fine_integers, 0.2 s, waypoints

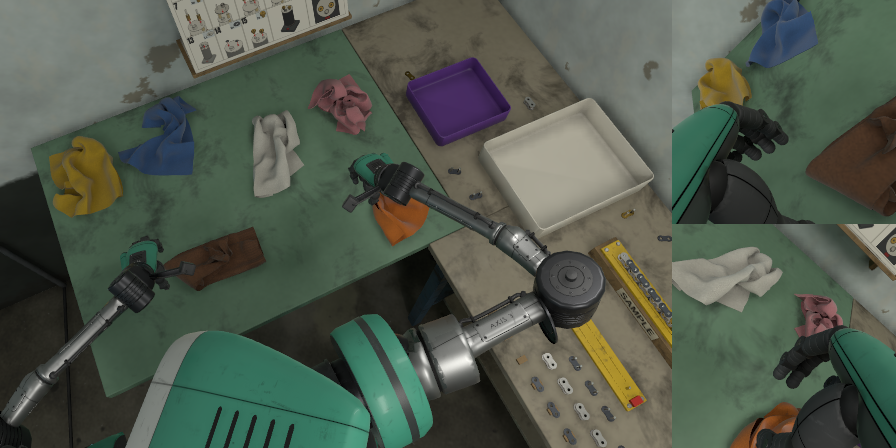R 423 -391 994, 0 0 -100, 100 1 0, 46, tips 15 17 124, 24 77 125, 7 77 125, -10 41 66, -22 39 60. L 472 90 933, 2 -1 -100, -99 11 -2, 73, tips 15 -4 125, 21 -92 126, 4 -92 125, -13 -92 122, -27 -93 108. Base. Camera -27 -108 2042, 35 -16 -92, -43 -90 0
42333,-39085,99417,22072,22338,3,4550,1484,1654,12444,2374,7703,12529,662,7707,12534,-1008,4062,6594,-2152,3866,5975,47217,9000,93303,-20928,23304,-355,7315,1485,-404,12485,2126,-9200,12563,372,-9240,12527,-1282,-9228,12203,-2744,-9267,10797,0,0,0

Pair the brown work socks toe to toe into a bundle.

42291,-39120,99374,22073,22337,3,4546,1496,1632,12444,2372,7711,12528,660,7711,12530,-1010,4066,6598,-2119,3914,5937,47375,8544,92481,-18875,24910,-1046,6608,1483,-729,12446,2130,-9032,12563,370,-9119,12527,-1285,-9112,12206,-2754,-9103,10883,5,8,4
